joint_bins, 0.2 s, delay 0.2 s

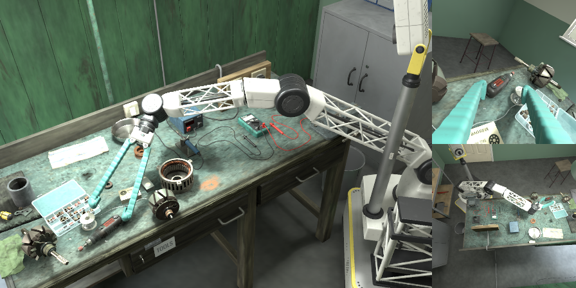R joints -101 56 44 63 64 71, -514 1186 51, -86 19 -48, 3 94 33, 96. Torso joints 116. Camera -1452 581 1199, 75 17 -64, 20 -98 -3

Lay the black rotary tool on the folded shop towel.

128 126 133 131 127 125 128 128
